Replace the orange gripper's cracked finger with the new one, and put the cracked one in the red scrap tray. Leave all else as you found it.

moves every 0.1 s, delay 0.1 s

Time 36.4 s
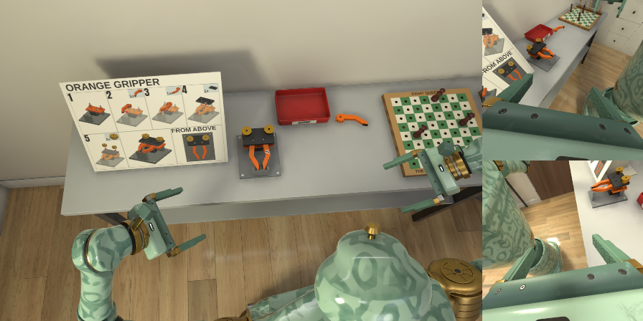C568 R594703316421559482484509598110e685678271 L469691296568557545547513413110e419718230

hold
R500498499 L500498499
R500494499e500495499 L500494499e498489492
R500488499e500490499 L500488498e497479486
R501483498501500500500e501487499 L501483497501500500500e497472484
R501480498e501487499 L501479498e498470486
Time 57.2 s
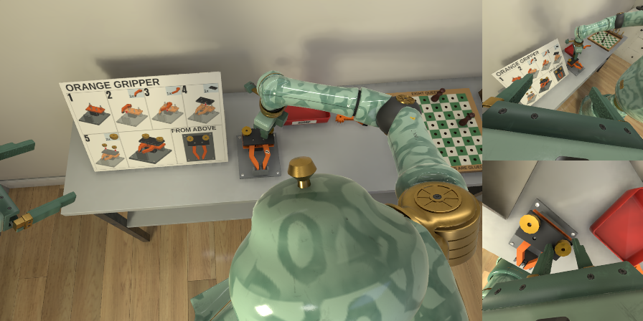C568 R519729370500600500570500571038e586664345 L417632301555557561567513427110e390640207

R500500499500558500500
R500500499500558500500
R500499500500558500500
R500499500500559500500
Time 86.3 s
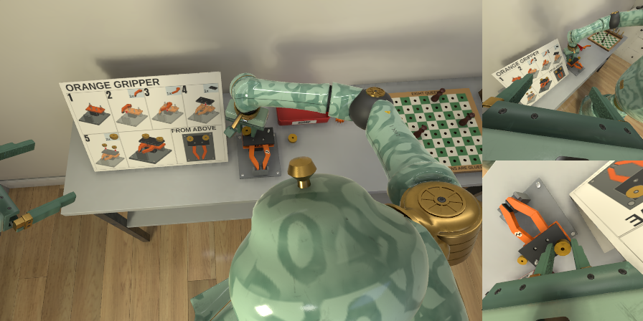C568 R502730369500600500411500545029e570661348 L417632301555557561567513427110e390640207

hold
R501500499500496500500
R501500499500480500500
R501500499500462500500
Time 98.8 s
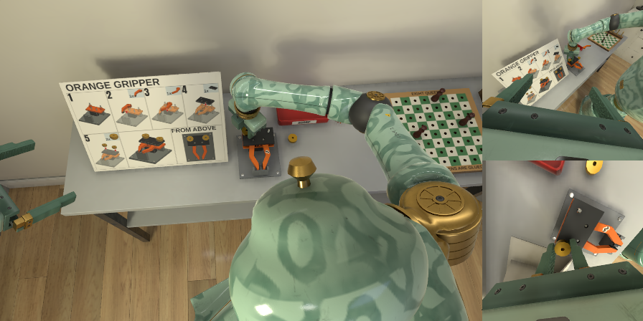C568 R503729369500600500578500437029e571664347 L417632301555557561567513427110e390640207

R500499499500442500500
R500499499500441500500
R500499499500442500500
R500499499500442500500
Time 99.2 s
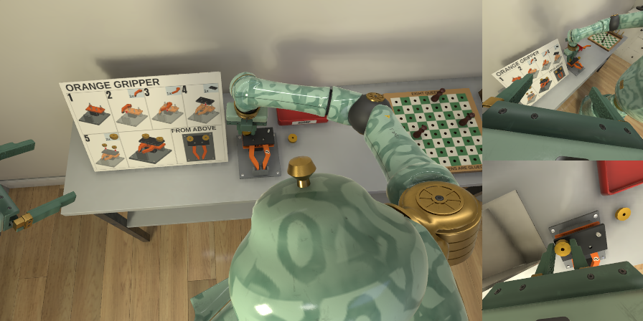C568 R502729369500600500600500506029e571664346 L417632301555557561567513427110e390640207

R501499499500446500500
R501499499500453500510
R501499499500470500500
hold
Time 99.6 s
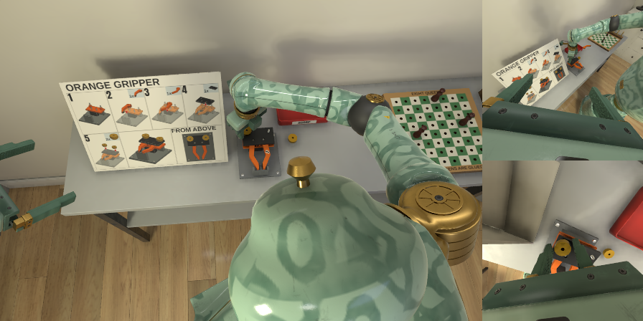C568 R502729369500600500569500572039e571665346 L417632301555557561567513427110e390640207

hold
hold
R500500500500520500500
R500500500500540500500
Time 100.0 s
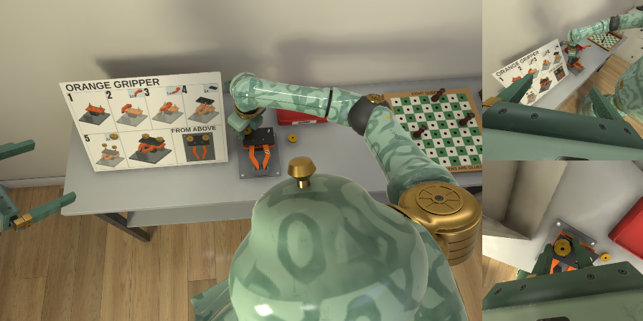C568 R502729369500600500575500567039e571665346 L417632301555557561567513427110e390640207

R500499500500552500500
R501499499500556500500
R501500499500558500500
R500500500500558500500
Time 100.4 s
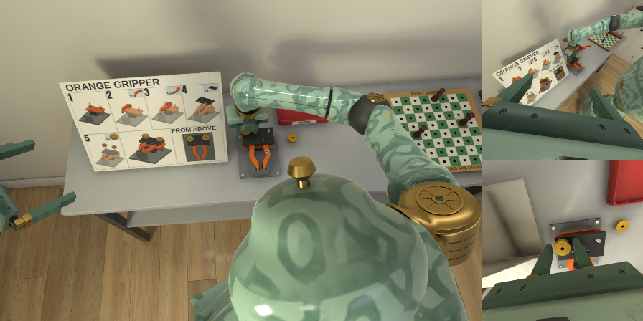C568 R503729369500600500600500495039e571664346 L417632301555557561567513427110e390640207

R500499500500558500500
R500499500500558500500
R500500500500559500500
R500500500500559500500
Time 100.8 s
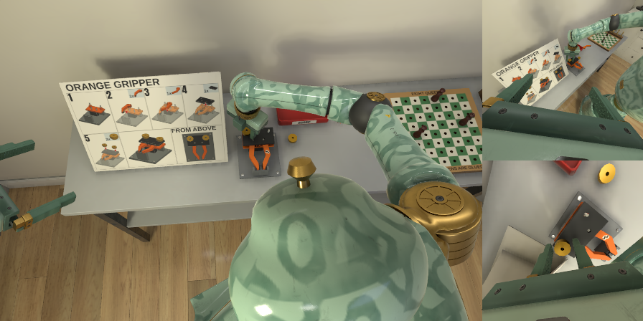C568 R502729369500600500562500422039e571664347 L417632301555557561567513427110e390640207

R500500499500558500500
R501499499500558500500
R501499500499558500500
R500500500499557500500
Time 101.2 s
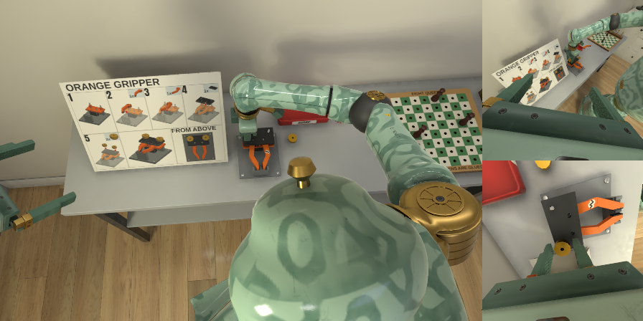C568 R503729369500600500484500401039e571663347 L417632301555557561567513427110e390640207

R500500500500558500500
R500500499500558500500
R500499500500558500500
R500499500500558500500
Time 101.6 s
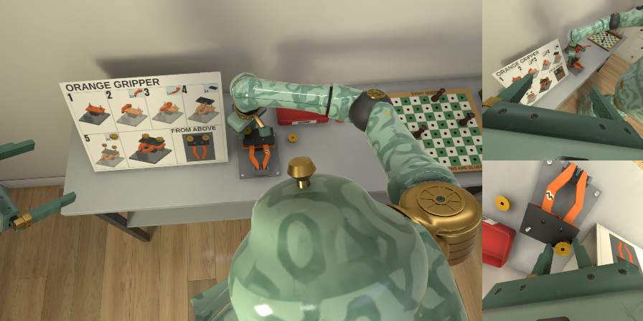C568 R502729369500600500416500446039e571662347 L417632301555557561567513427110e390640207

R500499500500558500500
R501500499500557500500
R501500499500554500500
R500500499500548500479
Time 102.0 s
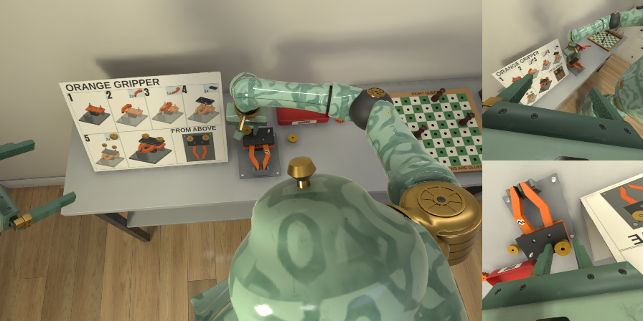C568 R503729369500600500403500524039e571661348 L417632301555557561567513427110e390640207

R500500500500530500500
hold
hold
R501500500500497500500
